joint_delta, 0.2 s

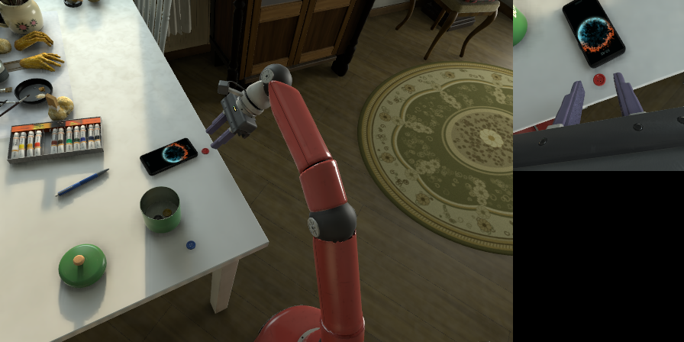R joints 5 32 0 47 40 95 101, 644 99 53, 11 64 -76, 99 -16 0, 40. Torso joints 130. Camera 111 359 765, 45 -36 -82, -47 -88 13

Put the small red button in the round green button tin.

R486489501547496464488493
